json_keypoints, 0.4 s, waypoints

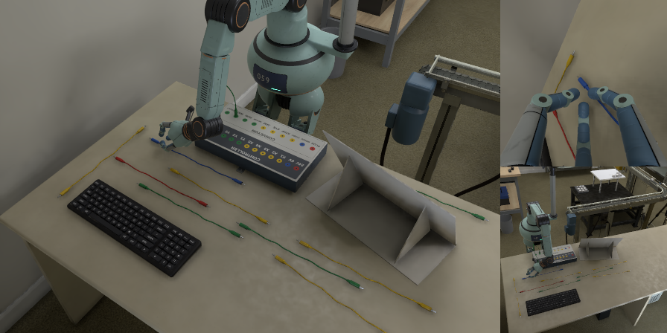R 492 -172 44, -1 -80 -60, 0 60 -80, 16, tips 0 -16 147, 14 8 147, -14 8 147. Base. Camera 1336 759 1147, -58 -39 -71, -56 83 0
{"arm": {"points": [493.2, -75.6, 116.2, 492.5, -182.5, 58.8, 492.3, -160.8, 29.8], "thumb": [0.0, -15.7, 146.5], "index": [14.3, 8.0, 147.0], "middle": [-14.1, 8.1, 146.6]}, "base": [0.0, 0.0, 0.000]}

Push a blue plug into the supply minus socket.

{"arm": {"points": [496.0, -98.0, 113.6, 494.6, -200.8, 49.0, 494.7, -177.3, 21.7], "thumb": [0.0, -15.6, 146.5], "index": [14.1, 7.8, 146.9], "middle": [-14.2, 8.8, 146.4]}, "base": [0.2, -0.2, 0.000]}
